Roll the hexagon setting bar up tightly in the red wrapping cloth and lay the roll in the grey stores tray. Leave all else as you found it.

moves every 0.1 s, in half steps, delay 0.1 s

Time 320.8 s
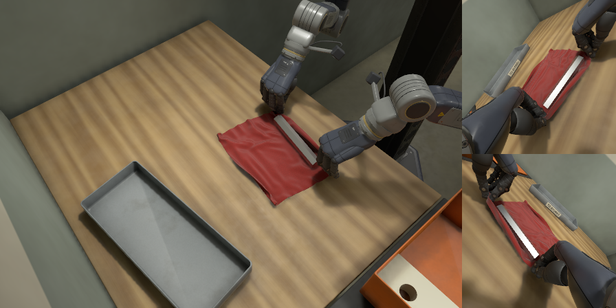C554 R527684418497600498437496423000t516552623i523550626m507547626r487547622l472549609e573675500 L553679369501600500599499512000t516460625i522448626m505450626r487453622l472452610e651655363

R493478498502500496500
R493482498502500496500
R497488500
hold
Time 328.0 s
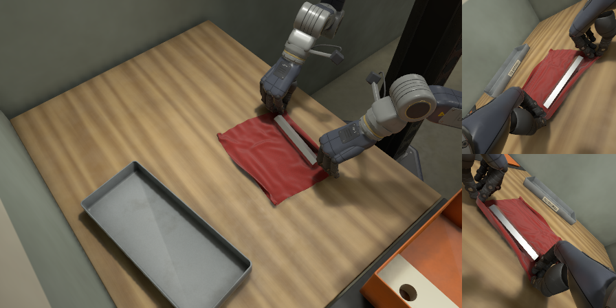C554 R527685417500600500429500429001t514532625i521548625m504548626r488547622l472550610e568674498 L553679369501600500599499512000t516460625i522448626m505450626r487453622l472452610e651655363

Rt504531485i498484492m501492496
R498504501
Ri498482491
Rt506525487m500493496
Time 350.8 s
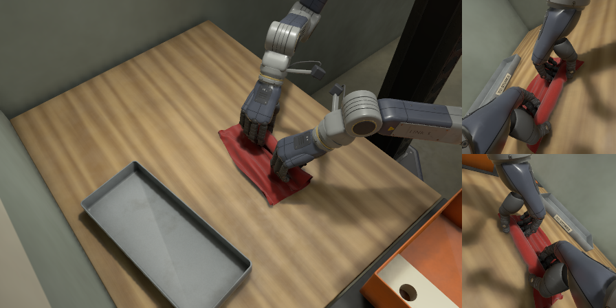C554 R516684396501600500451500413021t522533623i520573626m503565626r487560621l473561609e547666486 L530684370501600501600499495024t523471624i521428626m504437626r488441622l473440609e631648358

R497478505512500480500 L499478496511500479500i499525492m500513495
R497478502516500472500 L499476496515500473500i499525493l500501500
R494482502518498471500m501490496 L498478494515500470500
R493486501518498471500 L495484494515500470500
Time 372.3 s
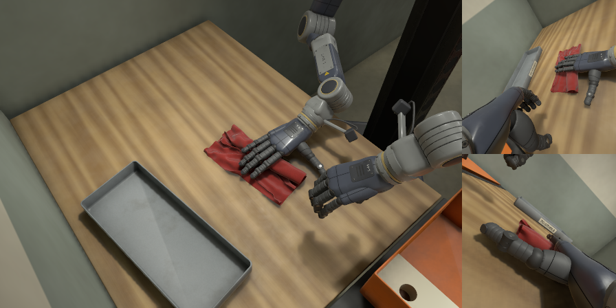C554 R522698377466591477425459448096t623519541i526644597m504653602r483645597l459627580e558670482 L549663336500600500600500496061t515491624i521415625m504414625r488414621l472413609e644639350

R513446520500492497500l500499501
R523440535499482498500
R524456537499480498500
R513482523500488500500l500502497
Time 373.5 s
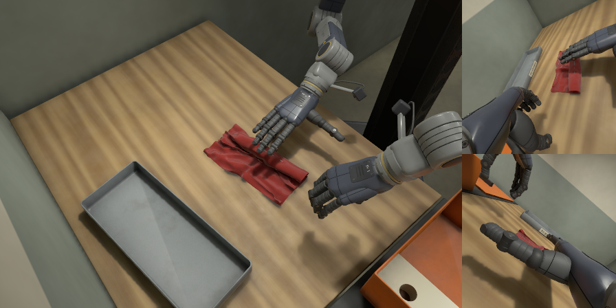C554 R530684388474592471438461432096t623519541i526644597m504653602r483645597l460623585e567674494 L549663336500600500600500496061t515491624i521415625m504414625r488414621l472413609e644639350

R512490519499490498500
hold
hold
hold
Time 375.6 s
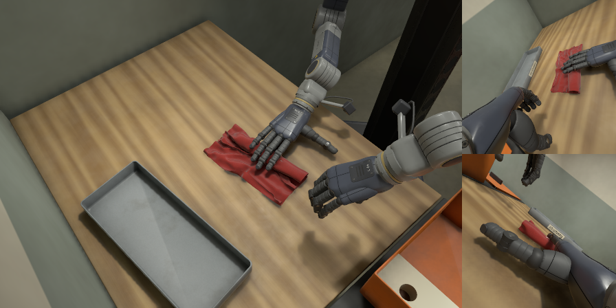C554 R527698385474591468442459429096t623519541i527645595m504653602r483646596l460627580e570675497 L549663336500600500600500496061t515491624i521415625m504414625r488414621l472413609e644639350

R483508485
R481508482l500496505
R480508478l500497504
R477508475l500498503
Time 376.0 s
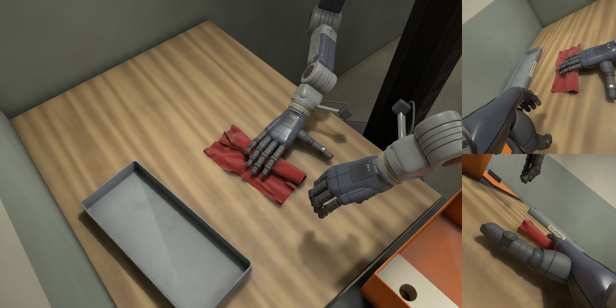C554 R523698381474591469443459429096t623519541i527644596m504653602r483645597l460625583e565674493 L549663336500600500600500496061t515491624i521415625m504414625r488414621l472413609e644639350

R476510476
R477510477l500499501
R481510479
R489508489
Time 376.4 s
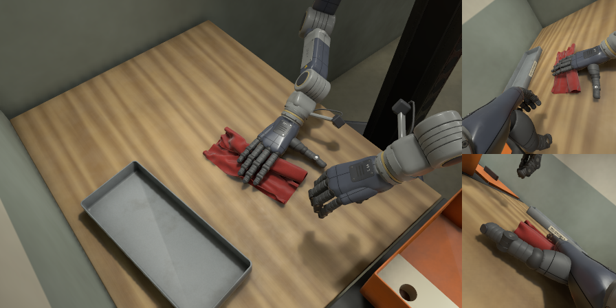C554 R518699376474591469442459429096t623519541i527643597m504653602r483645597l460624584e559672488 L549663336500600500600500496061t515491624i521415625m504414625r488415621l472413609e644639350

R496508498l500499501
Rl500498503
Rl500497504
Rl500496505
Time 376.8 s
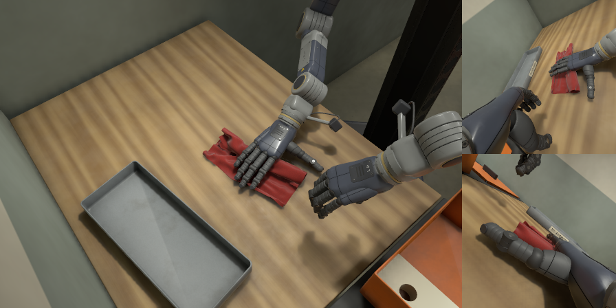C554 R517699373474592469443460429096t623519541i527643597m504653602r483645597l460624584e557671486 L549663336500600500600500496061t515491624i521415625m504414625r488415621l472413609e644639350

Rl500495505
hold
R496510498l500498501
R486510488l500502498
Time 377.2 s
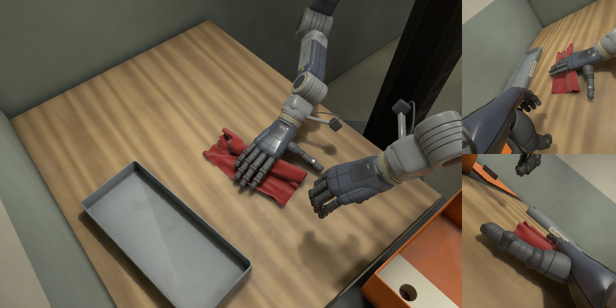C554 R517699374474592469443460429096t623519541i527643597m504653602r483645597l460620588e557671486 L549663336500600500600500496061t515491624i521415625m504414625r488415621l472413609e644639350

R480510480l499505495
R477508477
R481506482l500501499
hold
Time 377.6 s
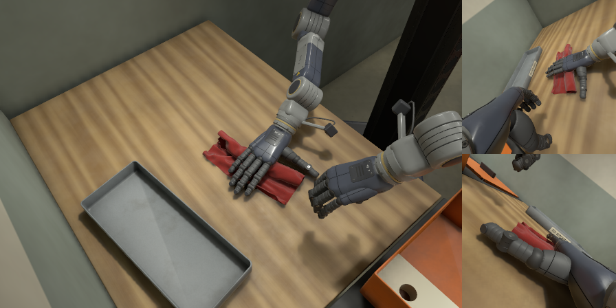C554 R513699369475592469442460429096t623519541i527643597m504653602r483645597l460624584e553668482 L549663336500600500600500496061t515491624i521415625m504414625r488414621l472413609e644639350

R500500503500500500500
Rl500499501
R502500503
hold
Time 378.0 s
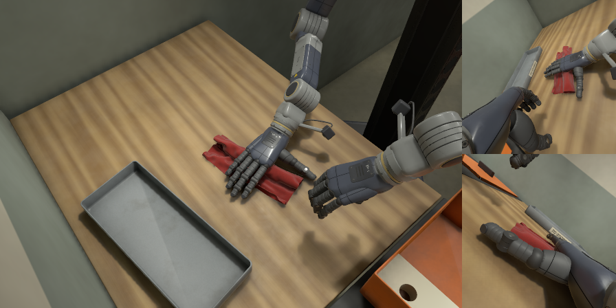C554 R512699368475592469442460429096t623519541i527643597m504653602r483645597l460623585e553668481 L549663336500600500600500496061t515491624i521415625m504414625r488414621l472413609e644639350

hold
R501496502
R500480503
R500462503
R500448503
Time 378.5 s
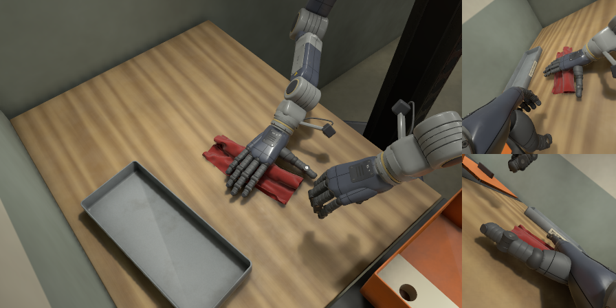C554 R512696368475592469442460429096t623519541i527643597m504653602r483645597l460623585e552668481 L549663336500600500600500496061t515491624i521415625m504414625r488415621l472413609e645639350

R503442508
R516452523500496500500
R528468542500492500500
R539486556500490500500
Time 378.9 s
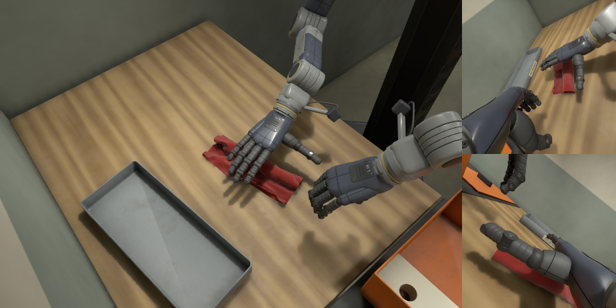C554 R514686371476592469444460427096t623519541i527643597m504653602r483645597l460623585e552668482 L549663336500600500600500496061t515491624i521415625m504414625r488414621l472413609e645639350

R541496559499490498500
R533500548499490498500
R523500533
R511500517500498500500
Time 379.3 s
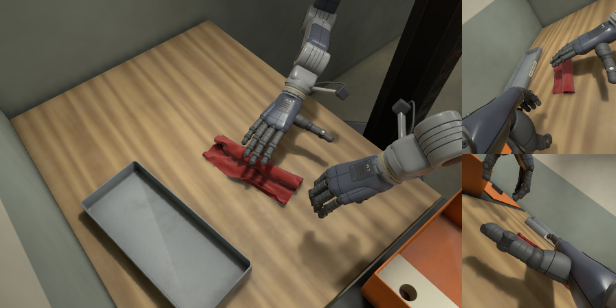C554 R522685382478592466449460424096t623519541i527643597m504653602r483645597l460623585e561673492 L549663336500600500600500496061t515491624i521415625m504414625r488414621l472413609e645639350

hold
hold
hold
R500522497
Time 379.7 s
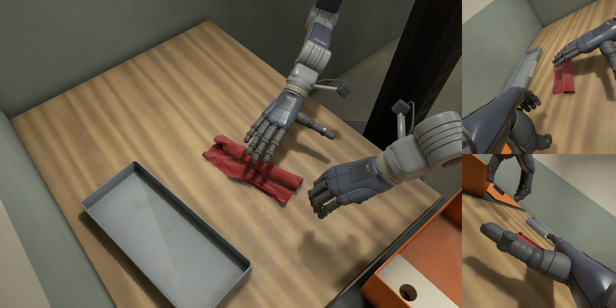C554 R523685383478592466449460424096t623519541i527643597m504653602r483645597l460623585e564673494 L549663336500600500600500496061t515491624i521415625m504414625r488414621l472413609e644639350

R502542493500502500500
R501544494500504500500
R500540497
R501538502
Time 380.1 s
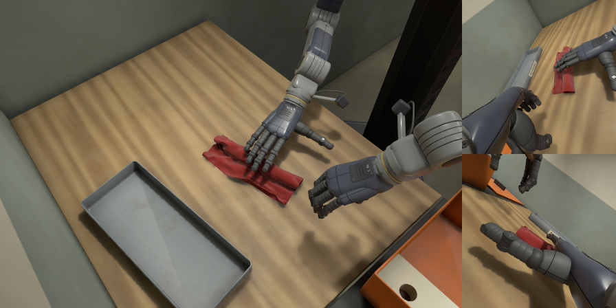C554 R523693382478592467448460424096t623519541i527643597m504653602r483645597l460623585e565674494 L549663336500600500600500496061t515491624i521415625m504414625r488414621l472413609e644639350

R501532502
R501522504
hold
hold
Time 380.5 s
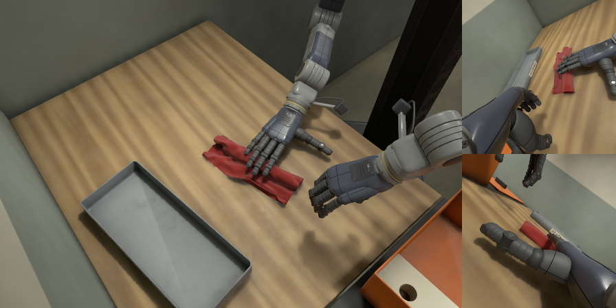C554 R523697382476591466449458425096t623519541i527645595m504653602r482646596l460626581e567674495 L549663336500600500600500496061t515491624i521415625m504414625r488414621l472413609e644639350

hold
hold
R501512502
R499510498
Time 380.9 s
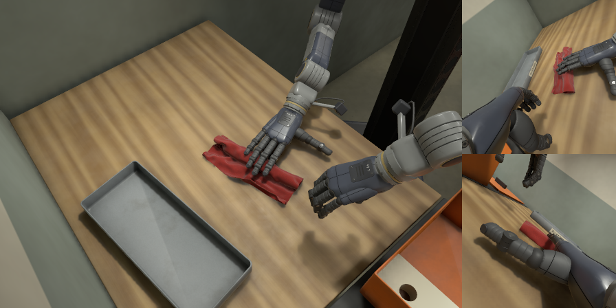C554 R523697382476591465449458425096t623519541i527645595m504653602r482646596l460626581e567674495 L549663336500600500600500496061t515491624i521415625m504414625r488414621l472413609e644639350

R495508494
R491510489
R488510484
R485510481
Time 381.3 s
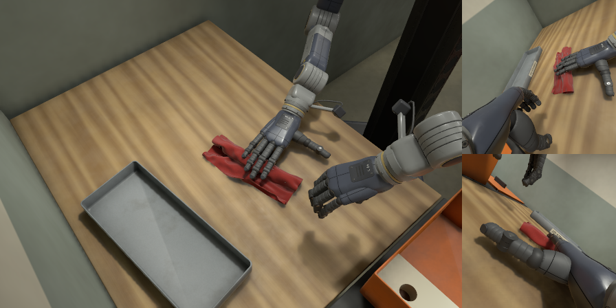C554 R521698379476591466449458425096t623519541i527644596m504653602r483645597l460626581e565674493 L549663336500600500600500496061t515491624i521415625m504414625r488414621l472413609e644639350

R483510478
R481508476
R481510476
R481510476502500496500
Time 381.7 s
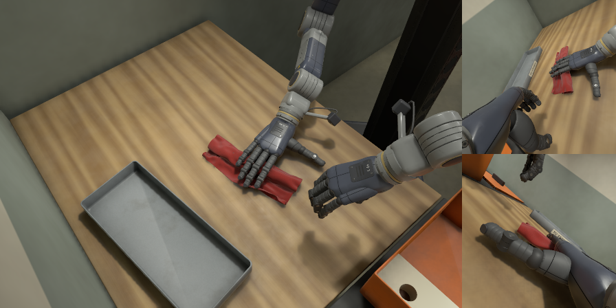C554 R517698374476591466449459425096t623519541i527643597m504653602r483645597l460625582e559672488 L549663336500600500600500496061t515491624i521415625m504414625r488414621l472413609e644639350

R481508476
R481510476
R483508478
R485508481l501498503
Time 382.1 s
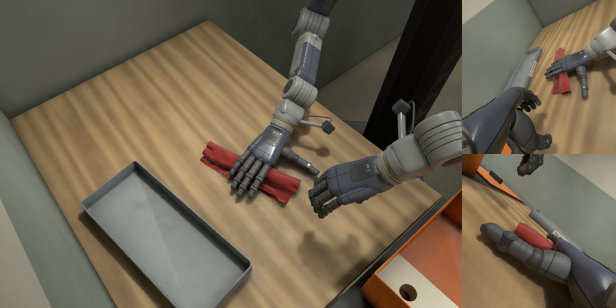C554 R513699368476591467449459424096t623519541i527643597m504653602r483645597l460624583e554669483 L549663336500600500600500496061t515491624i521415625m504414625r488414621l472413609e644639350

R489510486l500498502
R493510495l501497503
Rl500497503
Rl500496504
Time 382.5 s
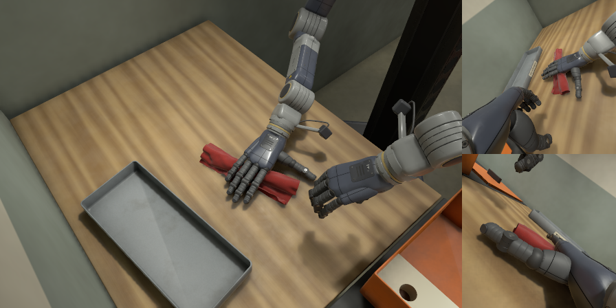C554 R511699365476591467449459424096t623519541i527643597m504653602r483645597l461623585e551667480 L549663336500600500600500496061t515491624i521415625m504414625r488415621l472413609e644639350

R498510504l499497504
Rl498497504
R500494503499500498500l498497504
R501480504501500494500l498499502
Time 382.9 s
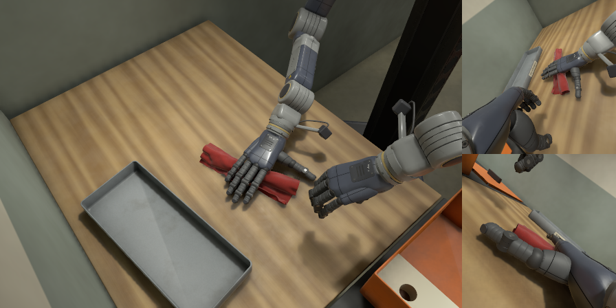C554 R511698365476591467449459424096t623519541i527643597m504653602r483645597l460622587e551667479 L549663336500600500600500496061t515491624i521415625m504414625r488415621l472413609e644639350

R499464506l500501499
R502446509l501503496
R506454508
R504478505l501503496
